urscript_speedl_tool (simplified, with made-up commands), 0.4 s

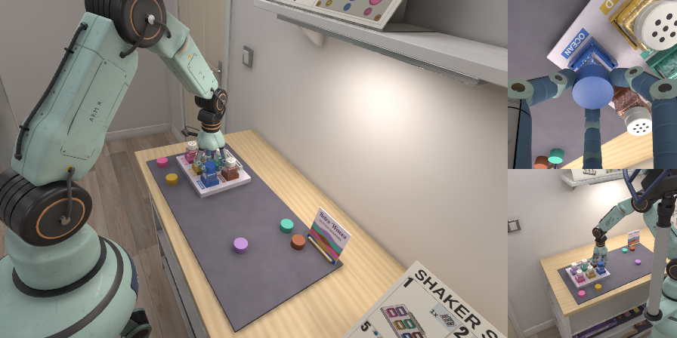R -94 579 770, 0 100 -1, 69 0 72, 38, tips 0 -27 147, 25 14 147, -22 13 147. Base. Camera 685, 6 60 80, 99 -10 0

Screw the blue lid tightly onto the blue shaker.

speedl(in_tool([0.000, 0.000, 0.000, 0.00, 0.00, 0.00]), a=5)
rq_move(217)
set_thumb([0.000, 0.021, -0.009])
set_index([-0.025, -0.016, -0.014])
set_middle([0.026, -0.015, -0.015])
set_base([0.000, 0.000, 0.000])
